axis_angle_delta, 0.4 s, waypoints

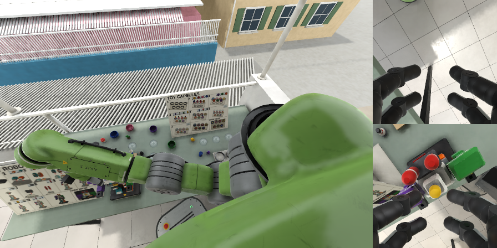R 399 177 287, -1 0 -100, -79 -61 1, 28, tips 18 -22 146, 18 22 146, -18 18 145, -18 -18 145. L 258 519 141, 0 0 -100, -62 78 0, 32, tips 18 24 147, 18 -24 147, -18 -24 146, -18 24 147. Base. Camera 93 -37 846, 48 -32 -82, -55 -84 0

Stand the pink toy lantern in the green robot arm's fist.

right position: 5.6 -2.5 2.9; rotation: 0.10 0.05 -0.99 22.9; gripper: 2.9; thumb: 0.0 -0.1 0.0; index: 0.0 0.1 0.0; middle: 0.0 0.5 0.1; ring: 0.0 -0.5 0.1
left position: 0.0 0.0 0.0; rotation: 1.00 0.00 0.05 0.8; gripper: 3.1; thumb: 0.0 -0.1 -0.1; index: 0.0 0.0 0.0; middle: 0.0 0.0 0.0; ring: 0.0 -0.1 0.0
base: 0.0 0.0 0.0
